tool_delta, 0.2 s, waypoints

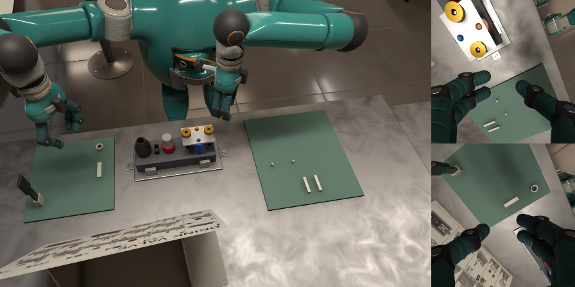R -344 623 457, 1 100 0, 35 0 94, 33, tips 0 -26 146, 12 24 146, -12 25 146. L 34 642 559, 0 100 0, 38 0 93, 30, tips 0 24 145, 12 -23 146, -12 -23 147. Base. Camera 821, 1 82 57, 100 -1 0

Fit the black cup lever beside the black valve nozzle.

R512483502500501517501t500500500i500500500m500500500 L483523496500500500500t500500500i500499500m500499500 B500500500
